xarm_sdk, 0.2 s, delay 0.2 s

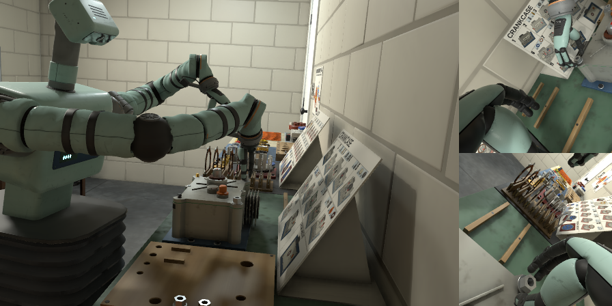R 497 190 983, 0 -1 -100, -7 100 -1, 29, tips 13 19 104, 18 60 105, 3 59 105. L 365 361 1093, 1 0 -100, -98 19 -1, 66, tips 13 0 105, 20 -79 106, 5 -78 105. Camera 741 -872 1241, -26 95 -18, 96 28 6
right.set_servo_cartesian([496.9, 190.3, 983.5, -179.3, 0.0, -175.8])
right.set_gripper_position(301)
right.move_thumb(12.7, 18.7, 103.9)
right.move_index(17.9, 60.3, 105.0)
right.move_middle(3.0, 59.5, 105.4)
left.set_servo_cartesian([365.0, 361.0, 1092.8, -179.7, 0.0, -101.2])
left.set_gripper_position(697)
left.move_thumb(12.8, 0.0, 104.7)
left.move_index(19.9, -78.8, 105.7)
left.move_middle(5.1, -78.5, 105.1)

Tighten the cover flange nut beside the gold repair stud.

right.set_servo_cartesian([496.7, 191.0, 981.9, -179.7, 0.0, -160.4])
right.set_gripper_position(304)
right.move_thumb(12.8, 18.0, 103.9)
right.move_index(17.9, 60.1, 105.0)
right.move_middle(3.8, 59.3, 105.4)
left.set_servo_cartesian([364.7, 361.3, 1092.7, -179.7, 0.0, -101.2])
left.set_gripper_position(698)
left.move_thumb(13.0, 0.5, 104.8)
left.move_index(19.9, -78.9, 105.7)
left.move_middle(5.9, -78.6, 105.2)
